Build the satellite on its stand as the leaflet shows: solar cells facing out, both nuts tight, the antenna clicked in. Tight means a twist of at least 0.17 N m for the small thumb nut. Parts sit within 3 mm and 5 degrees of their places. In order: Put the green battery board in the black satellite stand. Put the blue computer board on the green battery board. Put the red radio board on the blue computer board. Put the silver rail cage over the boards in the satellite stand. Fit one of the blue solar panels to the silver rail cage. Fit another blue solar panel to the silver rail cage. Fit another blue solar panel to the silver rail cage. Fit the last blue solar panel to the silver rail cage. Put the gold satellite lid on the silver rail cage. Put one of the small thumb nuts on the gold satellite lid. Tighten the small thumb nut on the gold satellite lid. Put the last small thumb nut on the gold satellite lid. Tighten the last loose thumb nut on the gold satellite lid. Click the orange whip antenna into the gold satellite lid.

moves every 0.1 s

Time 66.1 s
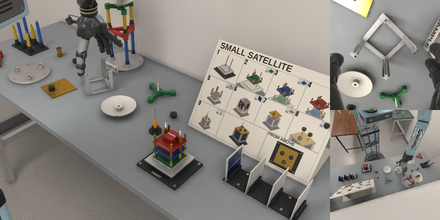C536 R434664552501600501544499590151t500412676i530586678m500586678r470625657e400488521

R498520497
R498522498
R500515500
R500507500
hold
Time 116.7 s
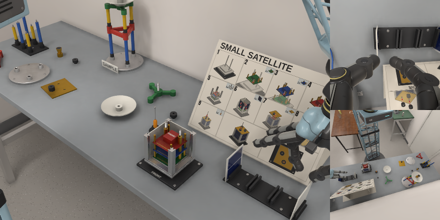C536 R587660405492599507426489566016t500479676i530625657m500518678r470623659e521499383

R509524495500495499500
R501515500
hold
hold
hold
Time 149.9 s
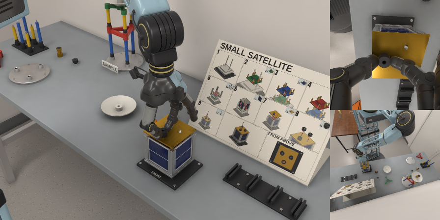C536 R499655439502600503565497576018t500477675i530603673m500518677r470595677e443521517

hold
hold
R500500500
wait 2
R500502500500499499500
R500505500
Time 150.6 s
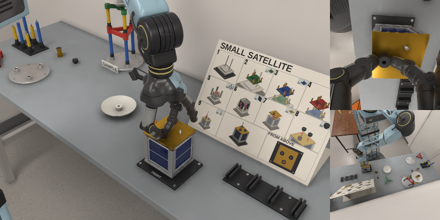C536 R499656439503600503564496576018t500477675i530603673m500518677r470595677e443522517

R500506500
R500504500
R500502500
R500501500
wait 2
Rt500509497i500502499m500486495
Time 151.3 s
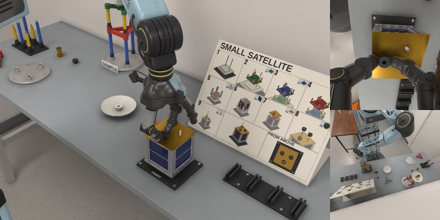C536 R499658439503600502564497576018t500477675i530603673m500518677r470595677e443524517

Rt500500501i500501500m500499500
Rt500499500m500501500
hold
Rt500499499i500499500m500500499
Ri500501500m500501500r500502499
Rt500495500i500503499m500506500r500505497
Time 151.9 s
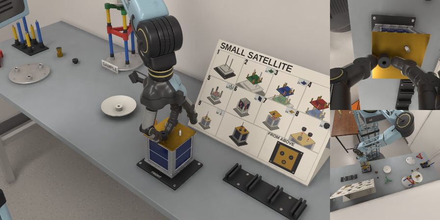C536 R499658439503600503564496576023t500475675i530603673m500521677r470595676e443524517

Rt500493500i500512492m500509500r500517491
Rt500493500i500515489m500507500r500520488
Rt500497500
R500498500i500509493r500513490
R500495499m500500501r500510492
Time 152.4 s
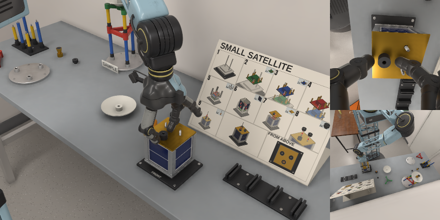C536 R499657439503600503564496576036t500469675i530615665m500528677r470618663e443524517

R499485500i500505496r500508493e496490502
R498471503i500505496r500505496
R491467513i500505496
R481474528i500505496e465468510
R473488540499500501500t500501501i500505495e452474513
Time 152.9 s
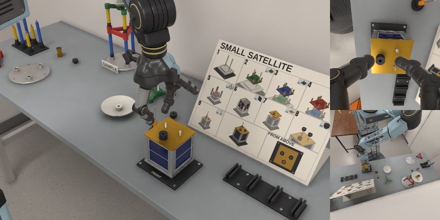C536 R494645447503600503564496576036t500469675i530621661m500528678r470625657e435512519

R468500546e450480511
R470507548499501501500i500504496e451485509
R476510550
R486510552
R499510553500500501500
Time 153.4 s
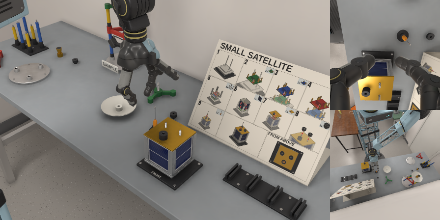C536 R481649473502600501565498576035t500470676i530621660m500528678r470624657e411504523

R514509551e495495500
R529509547499500501500i500505496e506502500
R537511542e518510499
R541514538e522516499
R539523532501501500500i500501499e524525499
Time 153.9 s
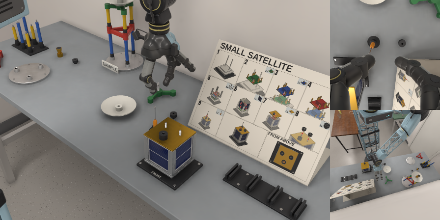C536 R498655496500600500566500576035t500470676i530625657m500528678r470624657e416506523

R534534527e526534498
R525544520
R516551512
R509548506e512539497
R503539502e507534497
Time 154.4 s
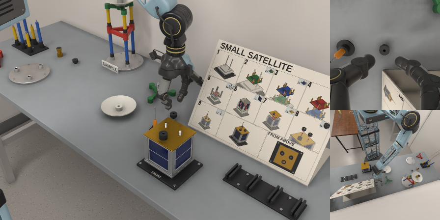C536 R507678504500600500566501575035t500470676i530625657m500528678r470624657e427526522

R500524500
R499510499
hold
R500500500500500500500
R500500500
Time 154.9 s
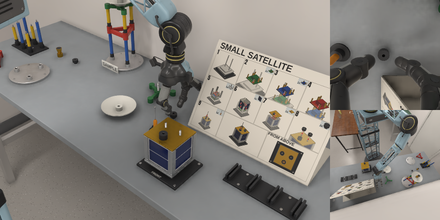C536 R507682504500600500566500575035t500470676i530625657m500528678r470624657e428531521

hold
hold
R499508499t500501500m500498500
R498516500
R498517499
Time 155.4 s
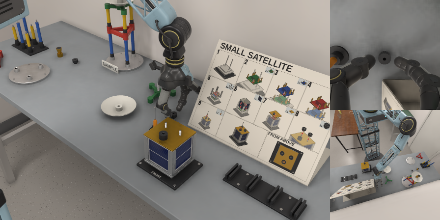C536 R507687504500600500566500575033t500471676i530625657m500527678r470624657e429533521

R500511500
R500506500
hold
R500500500
Rt500502500m500498500
Rt500506500m500494500
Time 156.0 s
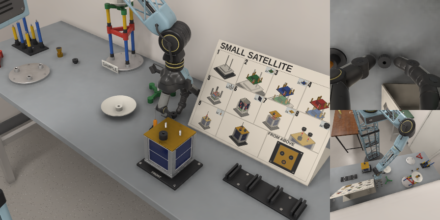C536 R507689504500600500566500575031t500471676i530625657m500526678r470624657e430535520

hold
Rt500506500m500494500
Rt500506500m500494500
Rt500503499m500495498
Rt500510496i500496504m500484493r500497502
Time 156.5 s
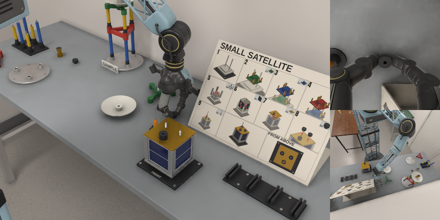C536 R507689504500600500566500575021t500477676i530625657m500521679r470624657e430535520

Rt500516493i500493506m500474488r500493506
Rt500519492i500493506m500471487r500493506
R500499500t500519492i500492506r500492506
R500498500i500492506r500492506
R500495500i500492506m500471487r500492506e497497501
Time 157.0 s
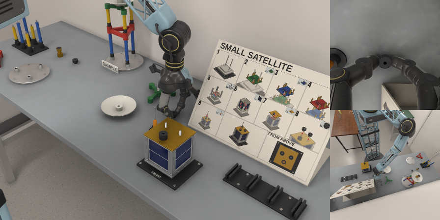C536 R507688504500600500566500575018t500478675i530614666m500519678r470613666e430535520

R500492500i500492505r500492505e497496501
R500488500t500518493i500492505r500492505e495493502
R500487500i500492505r500493504
R500491500i500492505r500492504
hold
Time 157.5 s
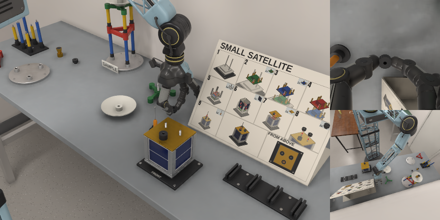C536 R507683504500600500566500575018t500478675i530602673m500519678r470602673e428532521

Rr500494503
Rr500494503
hold
hold
Re506494499
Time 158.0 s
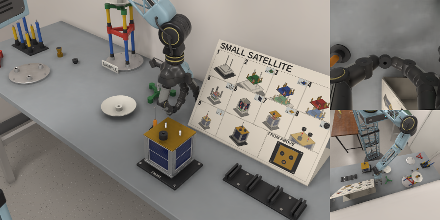C536 R507684504500600500566500575018t500478675i530600675m500519678r470595676e428532521

Re519483496
Re526476494
Re529475492
Re529476491
hold
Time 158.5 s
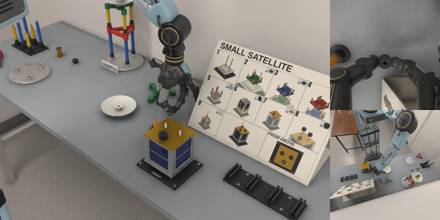C536 R507683504500600500566500575018t500478675i530600675m500519678r470595676e440521518

R500499500e531478487
Re538476483
Re534476483
Re527483485
Re528487484
